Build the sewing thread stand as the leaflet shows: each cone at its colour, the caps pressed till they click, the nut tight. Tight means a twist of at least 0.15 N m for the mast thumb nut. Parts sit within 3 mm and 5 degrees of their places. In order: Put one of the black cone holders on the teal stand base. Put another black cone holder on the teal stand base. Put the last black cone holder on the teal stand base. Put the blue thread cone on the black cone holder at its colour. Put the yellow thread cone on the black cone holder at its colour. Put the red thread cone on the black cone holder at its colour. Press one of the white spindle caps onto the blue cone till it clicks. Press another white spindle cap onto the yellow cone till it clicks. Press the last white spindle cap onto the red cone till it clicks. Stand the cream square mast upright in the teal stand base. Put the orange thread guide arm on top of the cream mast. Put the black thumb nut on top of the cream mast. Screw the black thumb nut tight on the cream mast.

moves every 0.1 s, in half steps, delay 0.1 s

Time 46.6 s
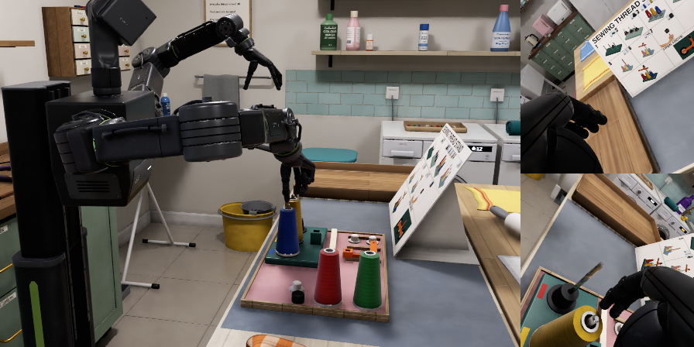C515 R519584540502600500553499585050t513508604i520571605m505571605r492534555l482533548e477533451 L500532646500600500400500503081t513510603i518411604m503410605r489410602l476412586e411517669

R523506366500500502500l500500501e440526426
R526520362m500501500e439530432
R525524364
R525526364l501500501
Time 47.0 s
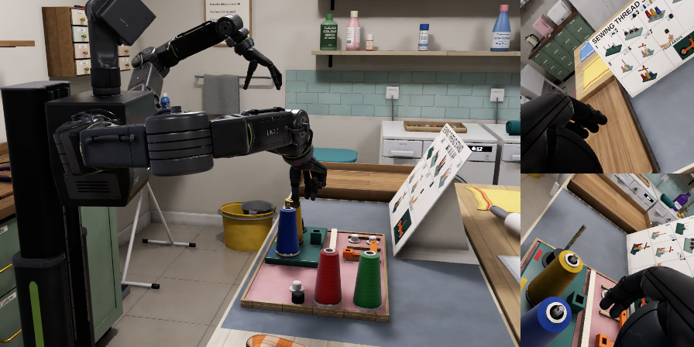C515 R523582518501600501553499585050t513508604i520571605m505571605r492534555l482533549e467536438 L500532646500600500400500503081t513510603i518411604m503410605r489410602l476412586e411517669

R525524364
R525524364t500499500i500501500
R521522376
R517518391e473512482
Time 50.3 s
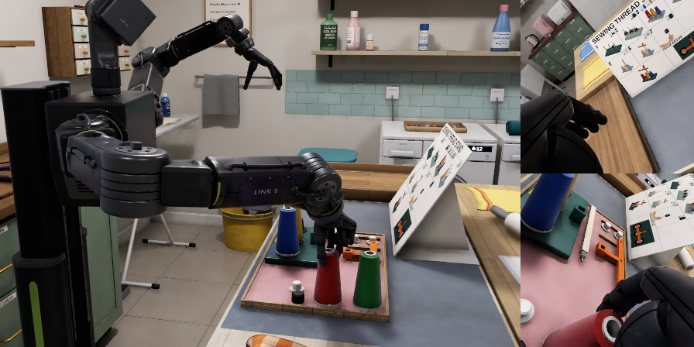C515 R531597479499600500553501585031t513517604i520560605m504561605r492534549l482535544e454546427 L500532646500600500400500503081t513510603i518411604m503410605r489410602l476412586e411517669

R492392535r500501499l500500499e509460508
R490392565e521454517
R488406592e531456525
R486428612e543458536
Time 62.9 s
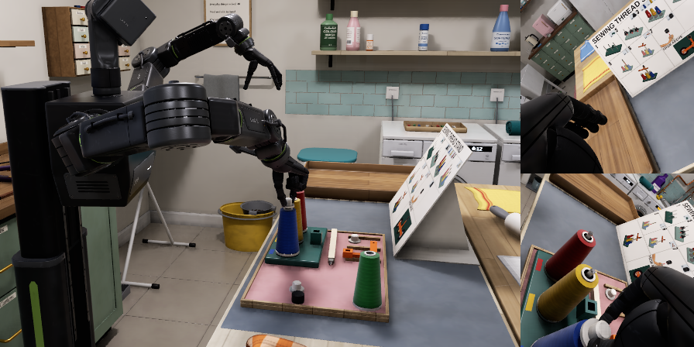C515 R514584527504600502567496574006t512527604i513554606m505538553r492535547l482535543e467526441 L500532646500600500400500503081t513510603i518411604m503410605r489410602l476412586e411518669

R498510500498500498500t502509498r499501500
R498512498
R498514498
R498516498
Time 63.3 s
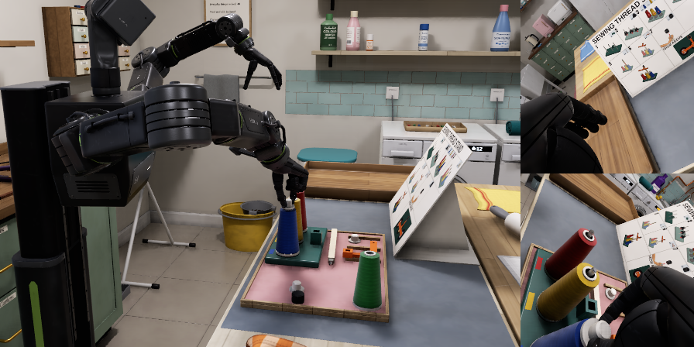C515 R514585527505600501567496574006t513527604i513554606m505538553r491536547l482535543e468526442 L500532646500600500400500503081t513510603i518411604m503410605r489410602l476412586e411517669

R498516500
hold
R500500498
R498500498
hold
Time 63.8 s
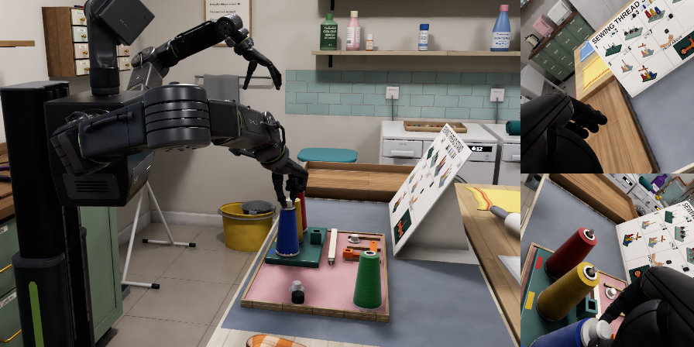C515 R514585527505600501567496574006t513527604i513554606m505538553r491536547l482535543e468526442 L500532646500600500400500503081t513510603i518411604m503410605r489410602l476412586e412517669

Rt500509497
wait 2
R496500499t500507498i501493498
R496498499t500502500i500498500
R496496499t500499500i500501500
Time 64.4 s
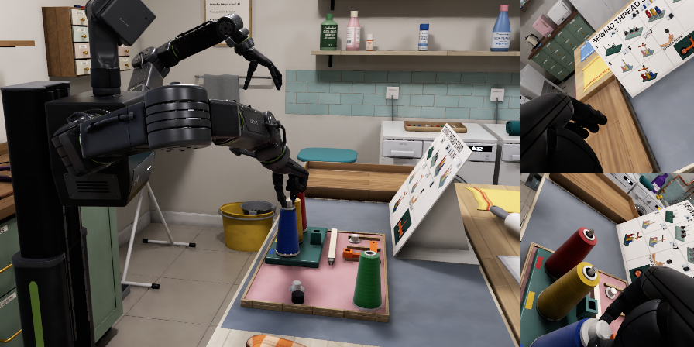C515 R514585527505600501567496574006t512527604i513554606m505538552r491536547l482535543e468526442 L500532646500600500400500503081t513510603i518411604m503410605r489410602l476412586e411517669

R498492500t500498500i500501500
R498472498t501498500i500502500
R500454490500502500500t501500500i500499500
R501468459500510502500t500497500i500503500
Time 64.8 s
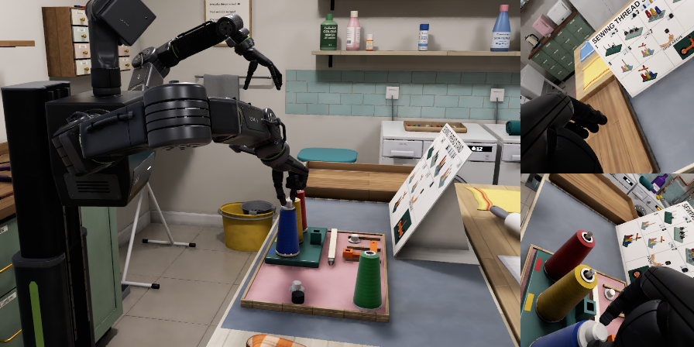C515 R514583527505600501567496574009t513525604i513556606m505538552r491536547l482535543e467526442 L500532646500600500400500503081t513510603i518411604m503410605r489410602l476412586e411518669

R504500425500520502500i500501500m500499504r500498502l500500502
R505538401499526504500t500495500i500503499m500498506r500498505l500499503e450528446
R506562389499528504500t500498500i500501499m500499504r500500504l501498505e446538445
R506574387501530504500t500498500i500501500m500498504r500500503e446546449
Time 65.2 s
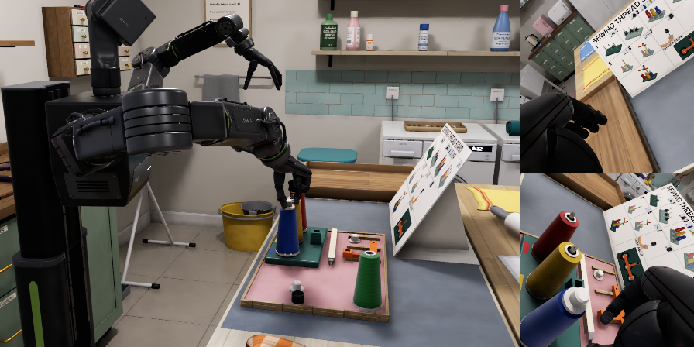C515 R515583515503600500575497566013t512521604i513558605m505536557r491534550l482534545e461527435 L500532646500600500400500503081t513510603i518411604m503410605r489410602l476412586e411517669

R504580388499530504500m500499503l500500502e443548451
R504584395500528502500r500500502l500500502e449548460
R504588405500524502500m500500502
R504582433500516502500m500501501r500500502
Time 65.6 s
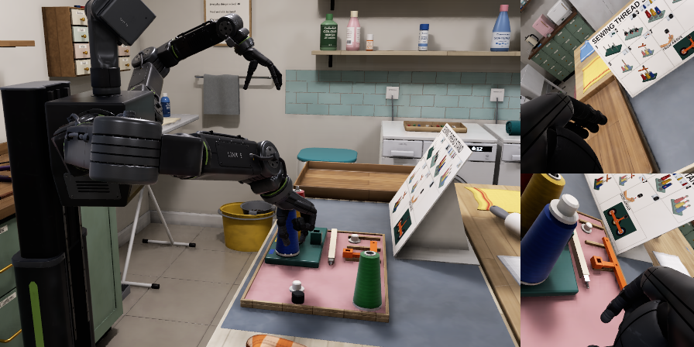C515 R516598496501600501585499552014t512520604i513559606m506535560r491534553l482533549e451535427 L500532646500600500400500503081t513510603i518411604m503410605r489410602l476412586e411518669

R502568462m500501501
R499542485498504500500m500501501
Rr500499501
hold
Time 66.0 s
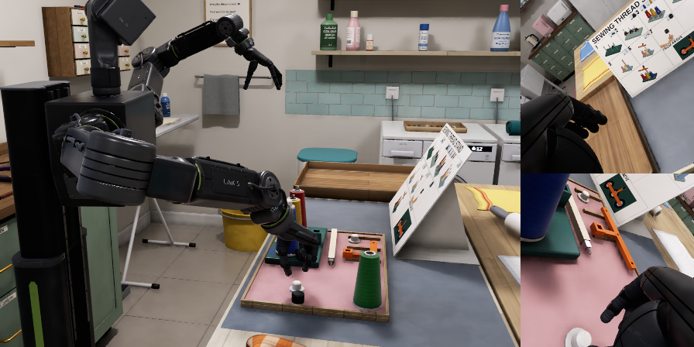C515 R517609489500600500588500547014t512520604i513559606m506536561r491534555l482533550e449541425 L500532646500600500400500503081t513510603i518411604m503410605r489410602l476412586e411517669

R498500500500500500500
Rm500500501
hold
R498502500
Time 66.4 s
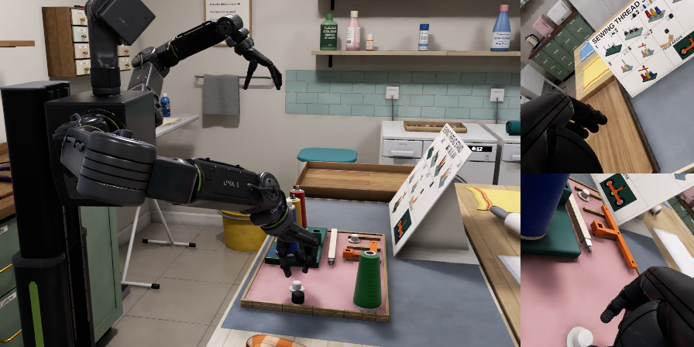C515 R517609489500600500588500547014t512520604i513559606m506536562r491533555l482533550e449541425 L500532646500600500400500503081t513510603i518411604m503410605r489410602l476412586e411517669

R500514502
R500528502
R500536502
R500536500t500503500i500496500
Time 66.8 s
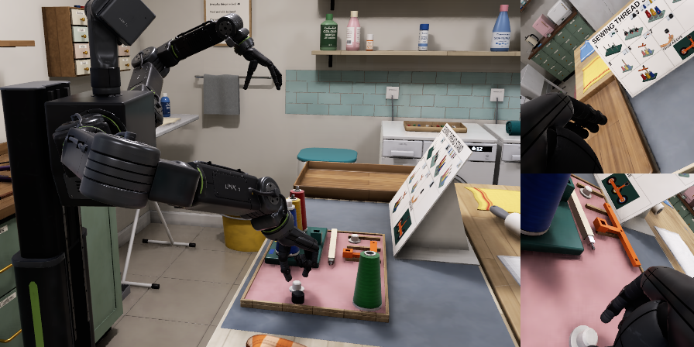C515 R517612489500600500588500547014t512520604i513559606m506536562r491533555l482533550e450542425 L500532646500600500400500503081t513510603i518411604m503410605r489410602l476412586e411517669

R500526500t500505500i500494500
R498514498i500494500
R498506500t500504500i500493500
Rt500504500i501494500
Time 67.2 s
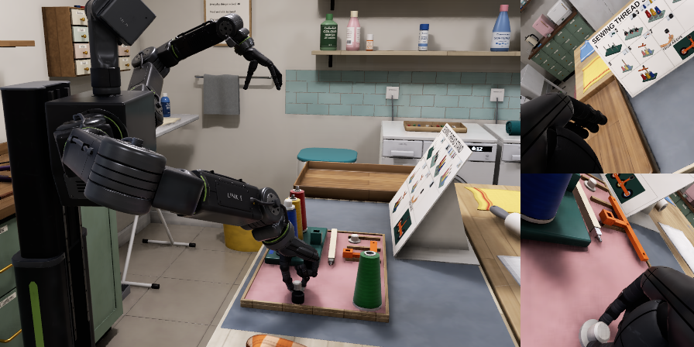C515 R517616489500600500588500547007t512525604i513554606m506536562r491533555l482533550e451544426 L500532646500600500400500503081t513510603i518411604m503410605r489410602l476412586e411517669

Rt501502499i501495498
Rt501506498i502492497m500500498r500501499l500500499
R498500500500500502500t501509497i502490496m500500497r500500497l501500498
hold
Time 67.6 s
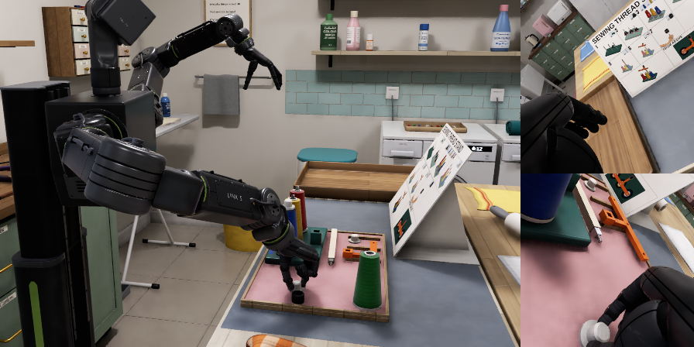C515 R517616489500600500588500547007t513525604i513552606m506536561r491534555l482533549e451544426 L500532646500600500400500503081t513510603i518411604m503410605r489410602l476412586e411517669

Rm500500497r500500498l501500498
Rm500500497r500500498l500500498
Rr500500498
Rm500500497r500500498l500500498
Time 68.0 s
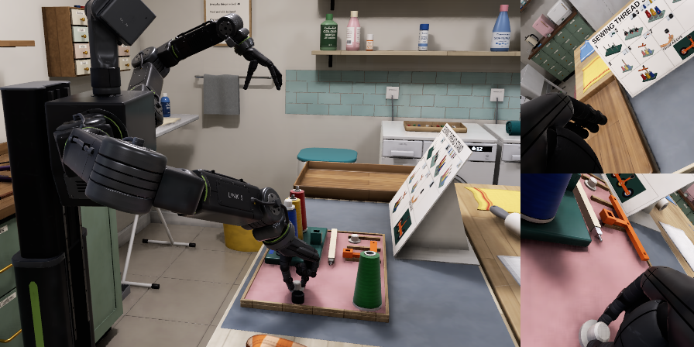C515 R517616490499600500588501547006t513525604i513552606m506536557r492533551l482533546e451544426 L500532646500600500400500503081t513510603i518411604m503410605r489410602l476412586e411517669

hold
R498500502m500500497r500500498l500501498
hold
hold
Ri501490497m500501499r500501499l500501499
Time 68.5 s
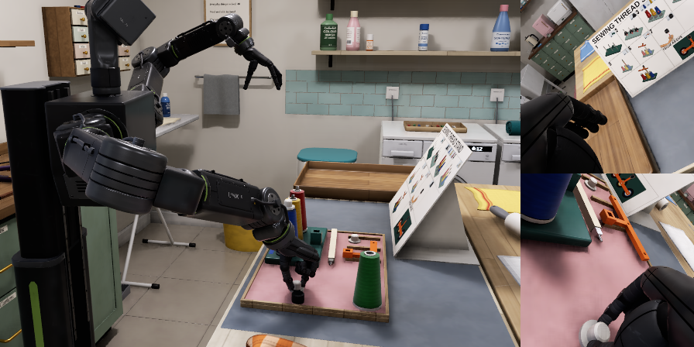C515 R517616490499600500588500547006t512525604i513552606m506536554r492533549l482534544e451544426 L500532646500600500400500503081t513510603i518411604m503410605r489410602l476412586e411517669

hold
hold
R496480499
R496456499t502509498r500501499e492478498
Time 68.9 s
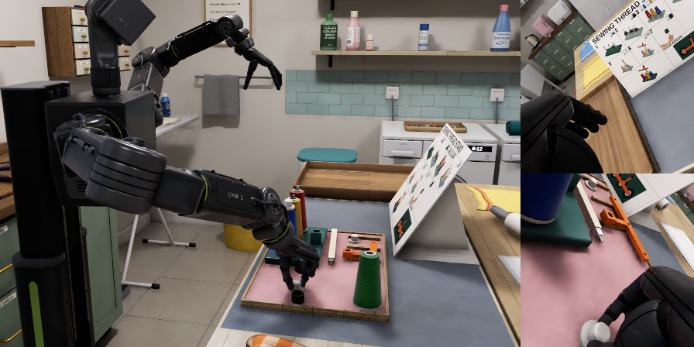C515 R517616490499600500588500547007t512525604i513552606m506537553r492534548l482535543e451544426 L500532646500600500400500503081t513510603i518411604m503410605r489410602l476412586e411517669

R498422502e485466495
R500400508e490460500
R500388527500502500500e501456506
R500388545500504500500e515452516
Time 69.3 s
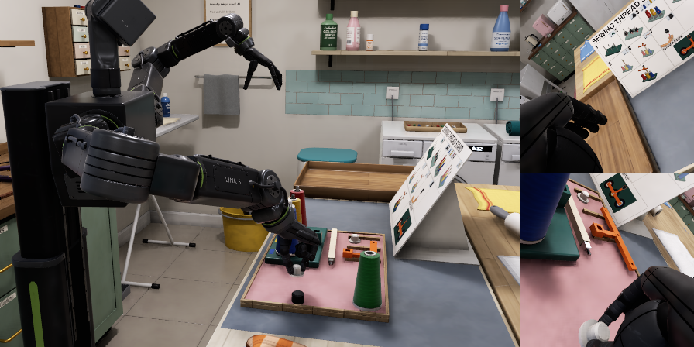C515 R517605490500600500588500547006t513525604i513552606m506537553r492535548l482535543e449539425 L500532646500600500400500503081t513510603i518411604m503410605r489410602l476412586e411518669

R499400571500506500500
R499416592500508500500
R499434606500510500500
R500446615500510500500e576446574
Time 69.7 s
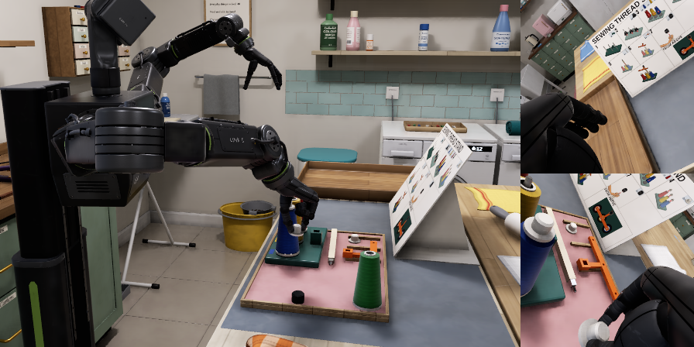C515 R518588501500600500590500544006t513525604i513552605m506537553r492535547l482535543e454531429 L500532646500600500400500503081t513510603i518411604m503410605r489410602l476412586e411517669

R501450617500510500500e576446584
R501452617500510500500e570446593
R499456618500512500500e565452598
R497464618500512498500e561458607
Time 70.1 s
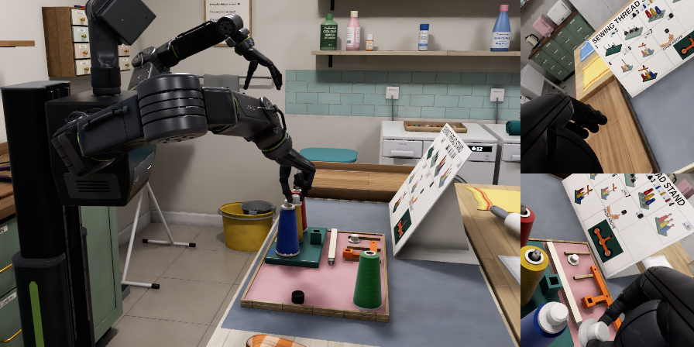C515 R518579521499600499592501538006t513525604i513552605m506537553r492535547l482535543e467521443 L500532646500600500400500503081t513510603i518411604m503410605r489410602l476412586e411517669

R498486614502510498500e557474604
R498514602502508498500
R499536569
R499544534
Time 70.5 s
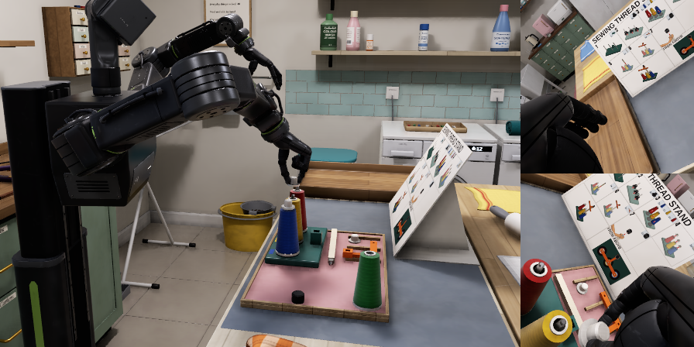C515 R518576541499600499595501532006t513525604i513552605m506537553r492535547l482535543e477516461 L500532646500600500400500503081t513510603i518411604m503410605r489410602l476412586e411517669

R498534508
hold
Rt500508498r500501499
hold
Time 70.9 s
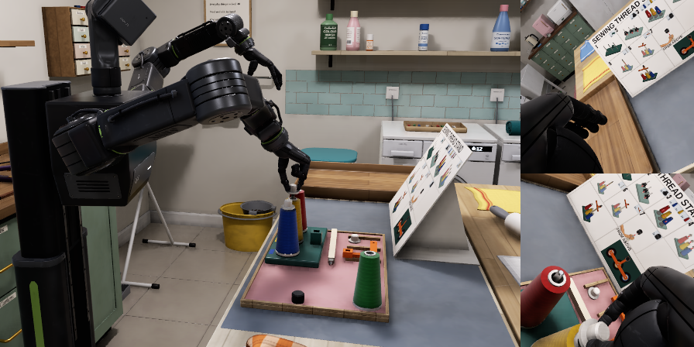C515 R518582546500600500595500531006t513525604i513552605m506537553r492535547l482535543e481519466 L500532646500600500400500503081t513510603i518411604m503410605r489410602l476412586e411517669

hold
R498498500498500500500
R498498500491502494500
R498500500484502488500
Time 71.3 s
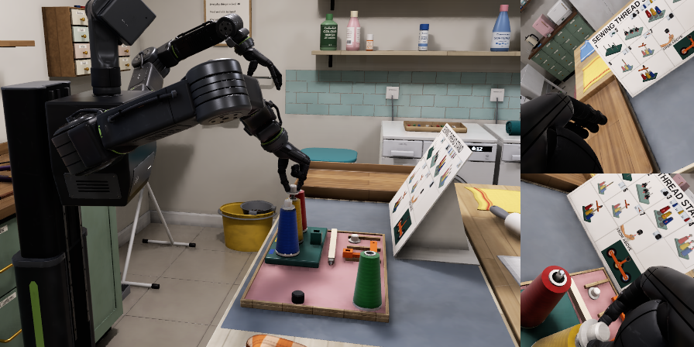C515 R518582546500600500595500531006t513525604i513552605m506537553r492536547l482535543e481519466 L500532646500600500400500503081t513510603i518411604m503410605r489410602l476412586e411517669

R498504500484500488500
R498508500
R498510500
R497512497
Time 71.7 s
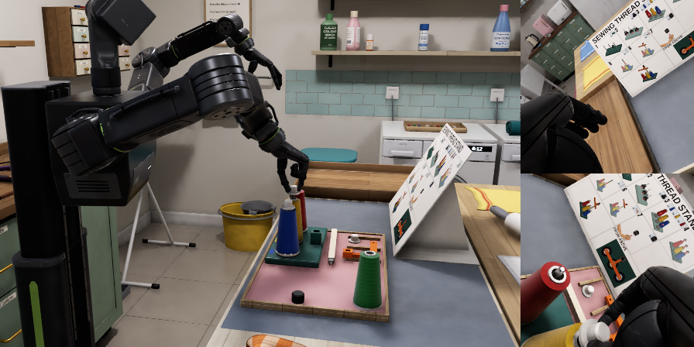C515 R519582546505600492595498531006t512525604i513552605m506537553r492536547l482535543e481517470 L500532646500600500400500503081t513510603i518411604m503410605r489410602l476412586e411517669

hold
hold
hold
hold
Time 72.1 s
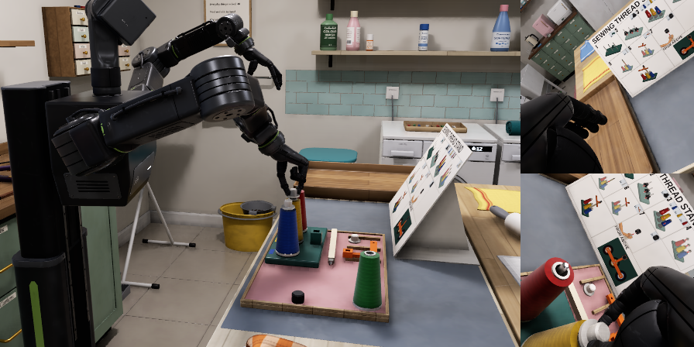C515 R518584546505599491595498531006t512525604i513551605m506537553r492536547l482535543e482518470 L500532646500600500400500503081t513510603i518411604m503410605r489410602l476412586e411517669

R498502498
R498506498
R498510498502500500500
R498510498
R498512498e502502502
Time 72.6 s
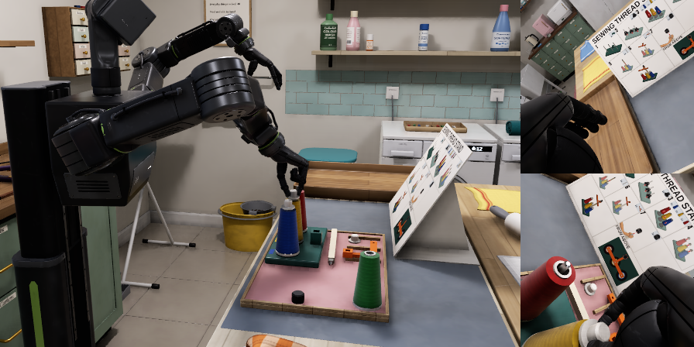C515 R519585546505600492595498531006t512525604i513551605m506537553r492536547l482535543e482519470 L500532646500600500400500503081t513510603i518411604m503410605r489410602l476412586e411517669

R498516498
R498518498
hold
R500500498
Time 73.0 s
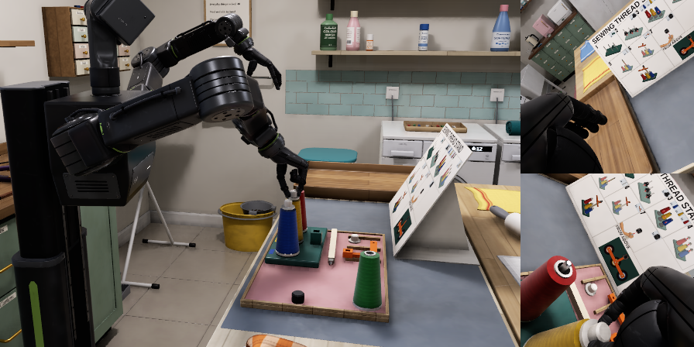C515 R518585546506600492595497531006t512525604i513551605m506537553r492536547l482535543e482518470 L500532646500600500400500503081t513510603i518411604m503410605r489410602l476412586e411517669

hold
hold
hold
hold
